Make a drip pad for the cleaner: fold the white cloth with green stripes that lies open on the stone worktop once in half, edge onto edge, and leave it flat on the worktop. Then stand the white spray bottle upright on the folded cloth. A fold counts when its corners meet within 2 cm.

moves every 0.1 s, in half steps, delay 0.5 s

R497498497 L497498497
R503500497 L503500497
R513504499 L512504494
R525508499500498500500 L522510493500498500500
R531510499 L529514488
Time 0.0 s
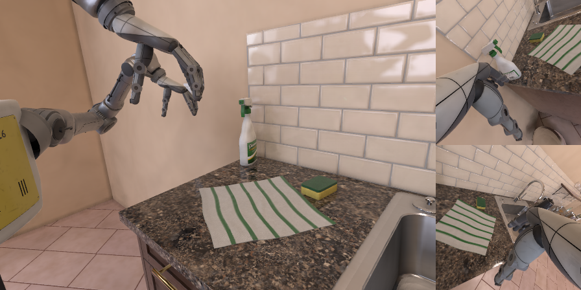C516 R473511374500600500600500498104t509490633i525612635m507613635r489613631e452472288 L458538494500600500400500502104t509510633i525388635m506387635r489387631e368543518

R537512498t501503501i500497501m500496500r500496500 L533516483500498498500t501497501i500504501m500504500r500504500
R543514499500496498500t500506502m500498500r500494500 L534518477500498498500t500494501i500503501m500502500r500506500
R549520501t500517503i500491502m500495500 L538520470500496498500t500483503i500509502m500505500r500506500
R555524500502496498500t500501500i500499500m500498500r500499500 L543524465t500499500i500502500m500502500r500501500
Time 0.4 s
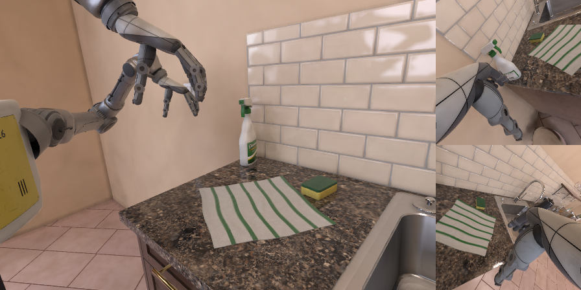C516 R475512374500600500600500498104t509490633i525612635m507613635r489613631e452472288 L460539494500600500400500501104t509510633i525388635m506387635r489387631e369542518

R561528501502496500500t500500499i500498499m500495500r500497500 L548528458500496498500t500500499i500504499m500505500r500503500
R566530500500496500500t500500498i500499499m500495500r500495500 L552530452t500503498m500505500r500505500
R567534501500496498500t501504499i500494499m500492500r500491500 L551530446500496498500t501496499i500504499m500508500
R571538504500496498500t501506499i500492500m500495500r500495500 L550530442498496498500i500505500m500505500r500505500
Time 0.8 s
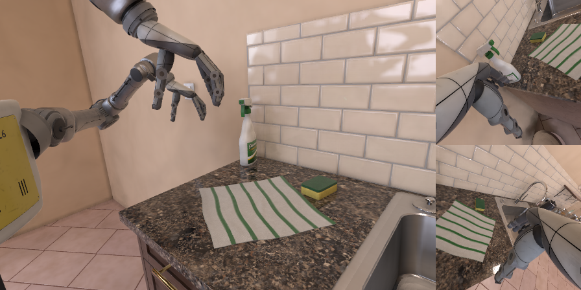C516 R484515375500600499600500501100t509494634i525609636m507610635r489608631e454476288 L467544490500600500400500500099t509505634i525391636m506390635r489391631e371538518

R571542504502496498500t501508500i500491500m500494500r500495500 L548530443498496498500t501495500i500505500m500505500r500505500e555464492
R567542505502496498500t501503500i500495500m500495500r500495500 L549530445498496498500t501495500i500506500m500505500r500505500e575532494
R566544507500494498500t501504500i500496500m500493500r500493500 L552532442499496496500t501493500i500507500m500507500r500507500
R574548508501494496500t501503500i500496500 L555534439498496498500
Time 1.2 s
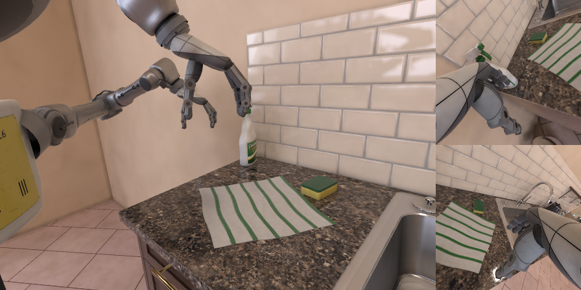C516 R498521375499600499600501504088t510500634i525604636m506604635r489604631e458482288 L478550481499600500400499497089t510502634i525396635m506396635r489396631e377529518

R576552509t501506500i500493500m500494500r500495500 L558534435498496498500t501494500i500506500m500506500r500506500
R574556506502496498500t501508500i500496500m500495500r500495500 L562534434500496498500t501495500i500505500m500505500r500505500
R572560506502494498500t502510500i500495500m500493500r500493500 L565534439500494498500t501494500i500507500m500507500r500507500
R569562505500494498500t501509500i500495500 L569532448500494498500t501492500
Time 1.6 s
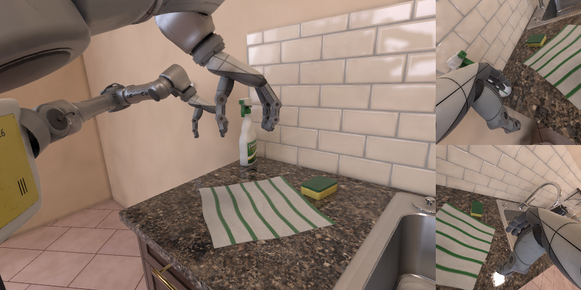C516 R513530377499600499600501507073t511506634i525595636m506597635r489596631e462489291 L489557470499600500400499494076t511495634i525403635m506403635r489402631e389522517

R564564506501494496500t501503500i500493500m500495500r500495500 L571532457500496498500t502490500i500505500m500505500r500505500
R558564505t500503500m500495500r500495500 L571530467500496498500t501496500i500505500m500505500r500505500
R554564504503496497500t500503500i500495500m500495500r500495500 L571528475500496498500t500497500i500505500m500505500r500505500
R550564505500494498500i500496500m500495500r500496500 L570526481500496498500t500498500i500505500m500505500r500505500
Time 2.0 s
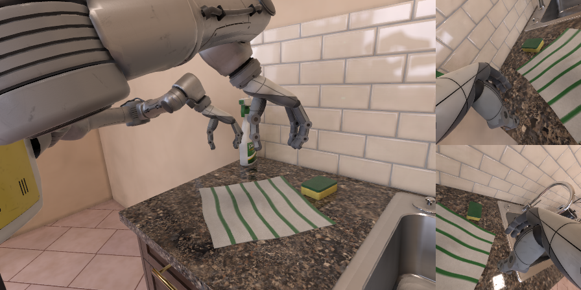C516 R529542379499600499599501511060t512514634i525589636m506589635r489589631e465497296 L502565457500600500400500490062t512488634i525411635m506410635r489410631e409538511

R544562506t500508499i500494499m500498499 L567524484500496498500t500493499m500502499
R535558508500496498500t500499500i500499500m500499500 L564524488500496498500t500501500i500501500m500501500r500501500
R529556507503496497500t500499500 L559524493501496496500t500500501m500501500r500501500
R524552503 L554520498t500492499i500506499m500503500
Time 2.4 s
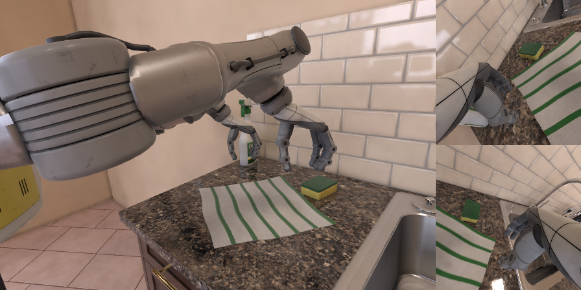C516 R544556380500600499599501514046t514520634i525582636m506583635r489583631e468507303 L518572448499600500401499486046t514480634i525418635m506417635r489417631e426547501

R518546500500498498500m500499500 L545516500500496498500t500501500i500501500m501500500
R513540499500498498500 L539512501t500501500i500499500m500499500
R508536500500498498500 L533512501
R504530499500498498500 L526508502500498498500
